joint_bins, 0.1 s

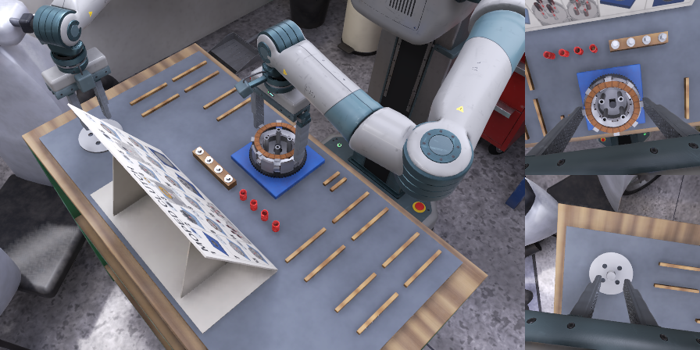R joints 82 34 -82 63 -98 89 -61, 759 -321 77, 0 0 -100, -100 0 0, 45. L joints 80 21 -84 116 82 -96 95, 488 27 96, 0 0 -100, 0 -100 0, 121. Torso joints 729. Camera 976 531 909, -39 -45 -81, -75 66 -1

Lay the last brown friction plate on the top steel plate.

128 128 128 128 128 128 128 89 127 128 128 128 127 128 128 239 128
